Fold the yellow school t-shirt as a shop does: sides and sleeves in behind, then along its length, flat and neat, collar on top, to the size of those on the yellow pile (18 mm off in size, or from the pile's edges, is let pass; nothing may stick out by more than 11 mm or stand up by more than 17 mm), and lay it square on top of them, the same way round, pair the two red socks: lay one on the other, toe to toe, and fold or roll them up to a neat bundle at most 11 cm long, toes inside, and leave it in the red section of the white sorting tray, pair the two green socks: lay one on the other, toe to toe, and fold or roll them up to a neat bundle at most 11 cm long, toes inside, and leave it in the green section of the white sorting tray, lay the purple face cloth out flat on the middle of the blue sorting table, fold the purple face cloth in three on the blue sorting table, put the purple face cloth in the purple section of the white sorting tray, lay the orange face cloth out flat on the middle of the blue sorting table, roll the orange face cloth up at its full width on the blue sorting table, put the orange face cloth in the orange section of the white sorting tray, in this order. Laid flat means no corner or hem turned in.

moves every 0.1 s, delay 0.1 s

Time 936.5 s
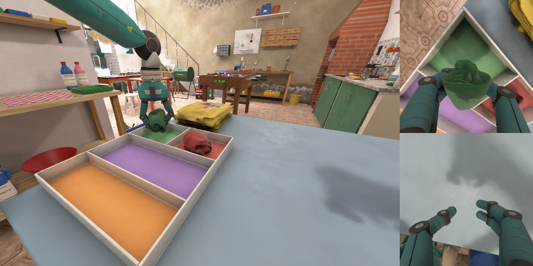C526 R574530279499600500599500485036t500473645i512526647m488526646e612452218 L465547363500600500598500521015t500517646i512484647m488485647e418454316 E529526

L499505500
L500506500
L500506500
L500506499
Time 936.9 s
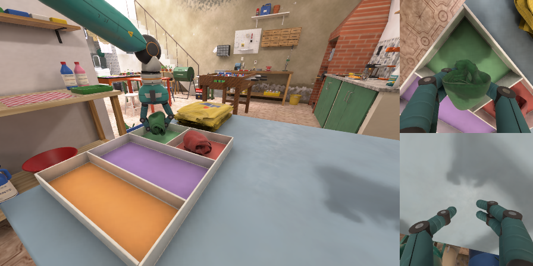C526 R574530279499600500599500485036t500473645i512526647m488526646e612452218 L464550363500600500598500521015t500517646i512484647m488485647e419456316 E529526

L500506499
L501506500
L501505501
L502505501
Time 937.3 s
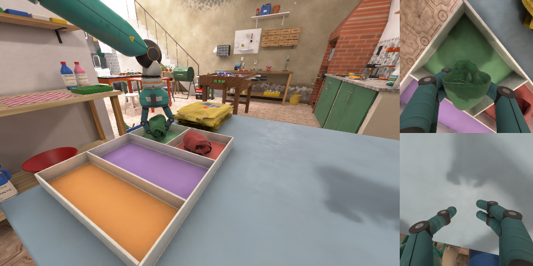C526 R574530279499600500599500485036t500473645i512526647m488526646e612452218 L465552363500600500598500521015t500517646i512484647m488485647e419457316 E529526

L502505501
L503505501
L504504501
L504504500
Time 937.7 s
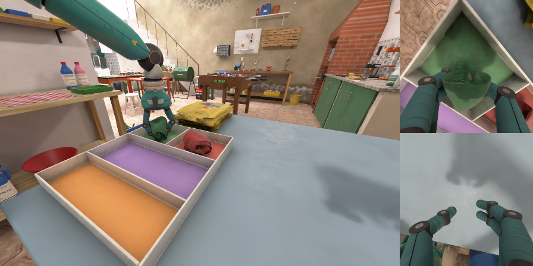C526 R574530279499600500599500485036t500473645i512526647m488526646e612452218 L466554364500600500598500521015t500517646i512484647m488485647e421459317 E529526

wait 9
Li500501500m500501500
Lt500500499i500499500m500499500
Lt500502500i500498500m500498500
Lt500503500i500498500m500497500
Li500498499m500498499
